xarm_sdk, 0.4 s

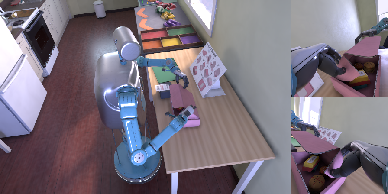R 418 -129 154, 16 63 -76, 85 31 43, 58, tips 15 10 124, 21 82 126, 4 83 125. L 443 106 165, -5 -64 -76, -70 57 -43, 24, tips 15 -28 124, 21 -69 126, 4 -66 125. Base. Camera 133 -968 1166, 2 72 -70, 99 -11 -9
right.set_servo_cartesian([417.9, -128.8, 154.5, 150.5, -28.6, 125.6])
right.set_gripper_position(512)
right.move_thumb(15.4, 9.9, 124.4)
right.move_index(21.3, 82.5, 125.5)
right.move_middle(3.9, 82.9, 125.0)
left.set_servo_cartesian([443.1, 106.0, 164.7, -150.5, -28.5, -144.5])
left.set_gripper_position(215)
left.move_thumb(14.6, -28.4, 123.9)
left.move_index(21.1, -69.3, 125.5)
left.move_middle(4.4, -66.0, 124.8)
base.move(0.0, 0.0, 0.0)

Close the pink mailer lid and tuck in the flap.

right.set_servo_cartesian([407.4, -135.6, 125.2, 164.4, -28.0, 130.8])
right.set_gripper_position(686)
right.move_thumb(17.4, -1.8, 124.3)
right.move_index(21.3, 91.5, 125.6)
right.move_middle(3.9, 91.1, 125.0)
left.set_servo_cartesian([423.9, 112.6, 127.5, -164.5, -28.4, -143.4])
left.set_gripper_position(217)
left.move_thumb(14.9, -28.7, 123.9)
left.move_index(21.0, -70.7, 125.4)
left.move_middle(4.5, -66.0, 124.7)
base.move(0.0, -0.1, 0.0)
